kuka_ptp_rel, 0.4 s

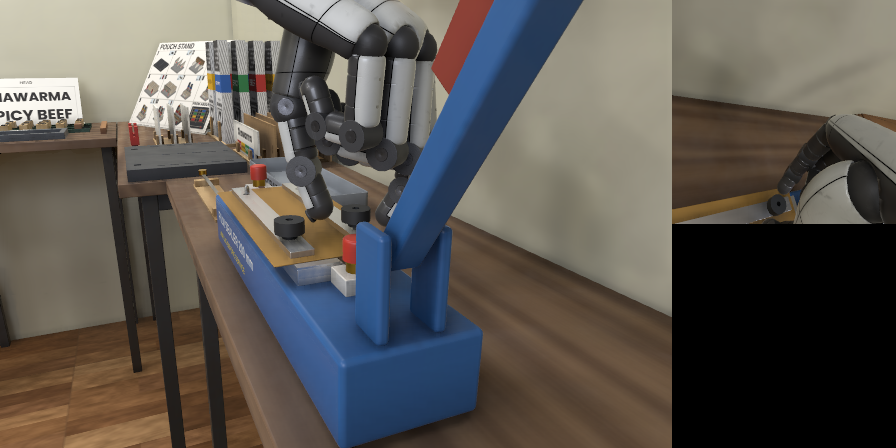R joints 14 -7 103 -36 61 19, 569 -165 103, 0 1 -100, 75 -66 -1, 18, tips 22 39 177, 21 94 178, 9 61 105, -14 57 94, -31 55 84. Torso joints 203. Base. Camera 411 -507 205, 37 88 -31, 92 -39 0

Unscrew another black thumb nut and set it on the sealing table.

PTP_REL {A1 -7.43, A2 8.26, A3 -8.73, A4 -22.77, A5 26.20, A6 30.04}
GRIP(17.6)
